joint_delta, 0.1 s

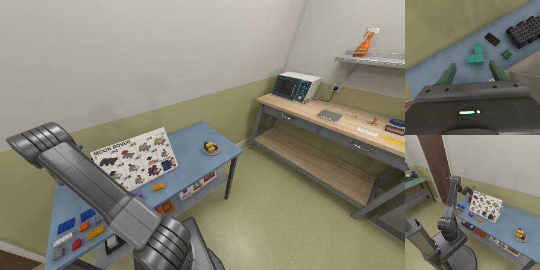R joints -35 65 69 -65 36 -76, 734 299 116, 63 -20 -75, -30 -95 0, 79. Torso joints 541. Base. Camera -91 -38 777, 70 -37 -60, -47 -89 0

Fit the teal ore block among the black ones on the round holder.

R504505500492493504500 B500500500
